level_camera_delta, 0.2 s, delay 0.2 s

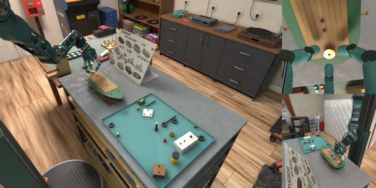R -340 638 1067, 0 100 1, -100 0 2, 40, tips 0 -29 152, 24 14 152, -24 14 152. Base. Camera 1586, 0 63 78, 100 0 0

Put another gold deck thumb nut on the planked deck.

R546478433499496500499t500499499i500500500m500500500 B500500500
